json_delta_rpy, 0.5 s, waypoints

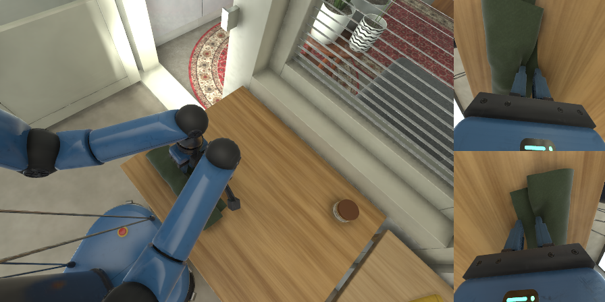R 420 -66 16, -14 0 -99, -99 0 14, 27. L 420 41 16, -13 0 -99, 99 0 -13, 18. Base. Camera 293 -200 679, 35 27 -90, 76 -65 9

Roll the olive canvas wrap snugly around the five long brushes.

{"right": {"position": {"x": -4.9, "y": 0.3, "z": -1.2}, "grip": 0.33}, "left": {"position": {"x": -5.3, "y": 0.8, "z": -0.3}, "grip": 0.33}}
